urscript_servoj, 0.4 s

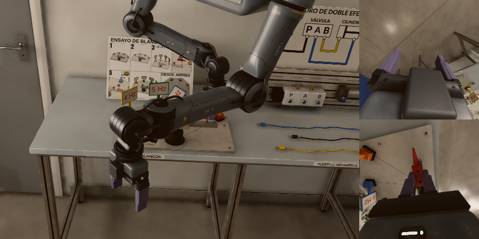R joints 8 28 -123 106 32 -76 129, -69 -75 143, 0 0 -100, 65 76 0, 23. L joints 15 -2 -8 79 3 -95 6, 519 183 242, 0 0 -100, 0 -100 0, 94. Torso joints 786. Base. Camera 949 779 925, -60 -61 -53, -74 67 7
servoj([0.1480, 0.4901, -2.1447, 1.8580, 0.5531, -1.3263, 2.2462]) # right
rq_move(192) # right
servoj([0.2671, -0.0337, -0.1363, 1.3875, 0.0444, -1.6567, 0.0962]) # left
rq_move(0) # left
set_torso([0.786])
set_base([0.000, 0.000, 0.0000])

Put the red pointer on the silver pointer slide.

servoj([0.1120, 0.4975, -2.0915, 1.8176, 0.5162, -1.2894, 2.2392]) # right
rq_move(218) # right
set_base([0.000, 0.000, -0.0002])
